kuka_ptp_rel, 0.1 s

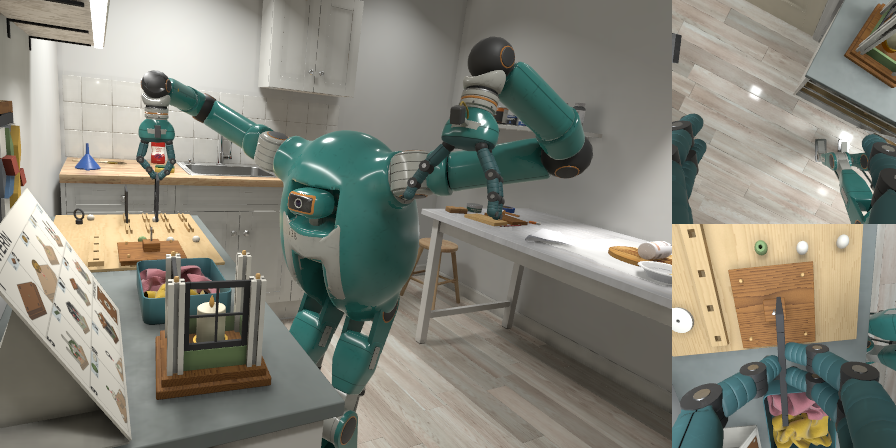R joints 101 111 -68 120 -65 98 62, 334 -394 248, -2 1 -100, -89 46 2, 0, tips 0 -10 145, 12 7 146, -12 7 146. L joints 116 124 -68 117 -67 99 -67, 325 453 339, 30 0 -95, 0 -100 0, 126, tips 0 75 145, 12 -74 147, -12 -74 147. Torso joints 456. Base. Camera 1012 747 451, -78 -59 -23, -62 78 10

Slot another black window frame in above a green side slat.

R: PTP_REL {A1 1.10, A2 -4.32, A3 1.25, A4 -0.25, A5 0.58, A6 1.02, A7 5.02}
R: GRIP(0.0)
